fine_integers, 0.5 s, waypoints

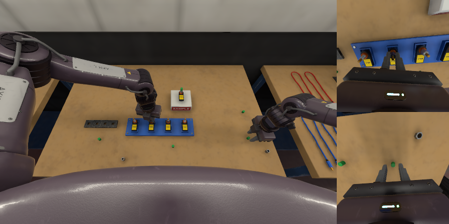R 368 -427 38, 0 0 -100, -100 0 0, 32. L 450 90 61, 0 0 -100, -18 -98 0, 13. Base. Head 0 60. Camera 123 -2 702, 50 0 -86, 0 -100 0
36758,-42668,3802,-22191,22232,61,3242,45029,8972,6147,-31272,2885,-43,1328,0,0,0,6,10394

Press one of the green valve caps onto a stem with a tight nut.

36764,-42536,3652,-22190,22231,59,3242,45048,8972,6084,-30487,7530,-25,25,7,0,0,28,10380
